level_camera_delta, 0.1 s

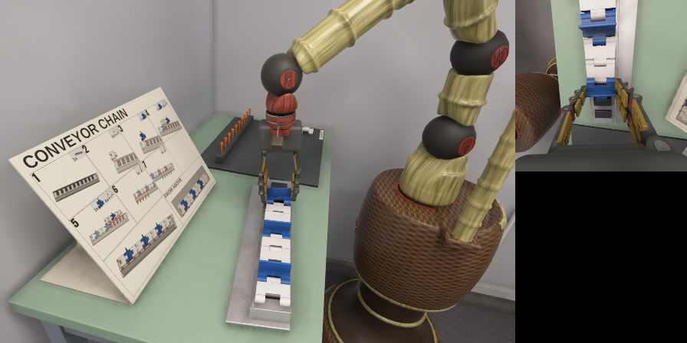R 79 410 606, 8 100 -1, -99 8 10, 57. Camera 485, 3 51 86, 100 -6 0

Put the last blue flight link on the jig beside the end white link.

R501503500501500507487
